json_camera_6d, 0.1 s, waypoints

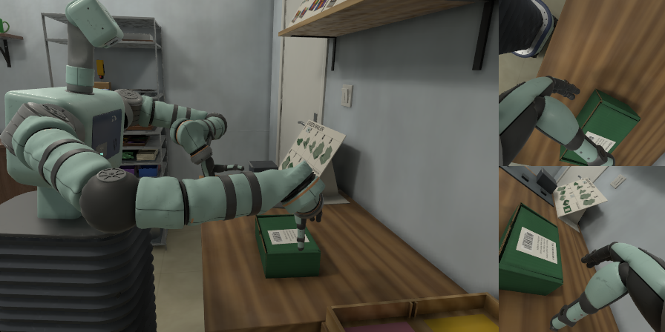R 128 141 736, 10 87 48, 43 -48 77, 81, tips 13 -10 103, 18 88 105, 4 90 105. L -40 56 977, 93 36 -1, 34 -89 -29, 81, tips 13 15 101, 18 -94 102, 3 -95 103. Camera 1276, 2 -96 -27
{"right": {"position": [0.128, 0.141, 0.736], "rotation": [-0.898, -0.134, 0.418, 0.429, -0.475, 0.768], "gripper": 0.081, "thumb": [0.013, -0.010, 0.103], "index": [0.018, 0.088, 0.105], "middle": [0.004, 0.090, 0.105]}, "left": {"position": [-0.040, 0.056, 0.977], "rotation": [0.116, -0.266, 0.957, 0.340, -0.894, -0.290], "gripper": 0.081, "thumb": [0.013, 0.015, 0.101], "index": [0.018, -0.094, 0.102], "middle": [0.003, -0.095, 0.103]}}

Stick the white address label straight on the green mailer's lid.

{"right": {"position": [0.080, 0.124, 0.683], "rotation": [-0.926, -0.120, 0.357, 0.364, -0.523, 0.770], "gripper": 0.081, "thumb": [0.013, -0.011, 0.104], "index": [0.018, 0.089, 0.104], "middle": [0.004, 0.090, 0.105]}, "left": {"position": [-0.032, 0.014, 1.092], "rotation": [0.149, -0.260, 0.954, 0.404, -0.865, -0.299], "gripper": 0.081, "thumb": [0.013, 0.015, 0.101], "index": [0.018, -0.094, 0.102], "middle": [0.003, -0.095, 0.103]}}
